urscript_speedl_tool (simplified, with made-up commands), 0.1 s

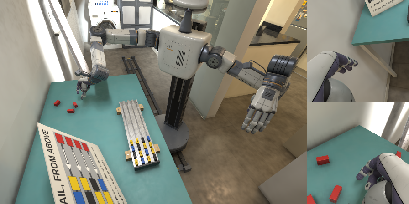R -397 592 711, -36 88 -30, -65 0 76, 31, tips 15 15 124, 15 79 125, 6 43 74, -10 41 66, -21 39 60. L 405 422 413, 0 100 0, 54 0 84, 96, tips 15 12 123, 21 -106 124, 4 -106 125, -13 -107 122, -28 -104 102. Base. Camera 663, 4 66 75, 100 -7 0

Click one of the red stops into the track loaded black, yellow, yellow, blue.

right: speedl(in_tool([0.026, -0.001, 0.061, 0.00, 0.00, 0.00]), a=5)
right: rq_move(173)
right: set_thumb([0.000, 0.000, 0.000])
right: set_index([0.000, 0.000, 0.000])
right: set_middle([0.000, 0.000, 0.000])
right: set_ring([0.000, 0.000, 0.000])
right: set_little([0.000, 0.000, 0.000])
left: speedl(in_tool([0.000, 0.000, 0.000, 0.00, 0.00, 0.00]), a=5)
left: rq_move(0)
left: set_thumb([0.000, 0.000, 0.000])
left: set_index([0.000, 0.000, 0.000])
left: set_middle([0.000, 0.000, 0.000])
left: set_ring([0.000, 0.000, 0.000])
left: set_little([0.000, 0.000, 0.000])
set_base([0.000, 0.000, 0.00])
